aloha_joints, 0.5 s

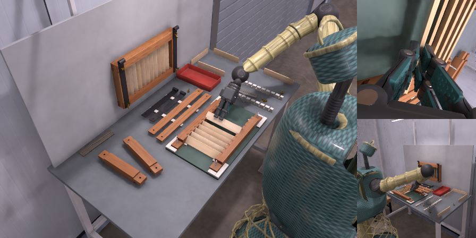R joints 131 55 33 132 -38 -27 24, 529 -112 58, -4 70 -71, -5 71 70, 5. Torso joints 596. Base. Camera -73 884 1127, 48 -54 -69, -75 -66 0
[2.278, 0.952, 0.579, 2.303, -0.667, -0.463, 0.411, 0.05, 0.596, 0.000, 0.000, 0.000]

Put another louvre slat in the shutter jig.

[2.220, 0.893, 0.588, 2.304, -0.671, -0.381, 0.412, 0.00, 0.596, 0.000, 0.000, 0.000]
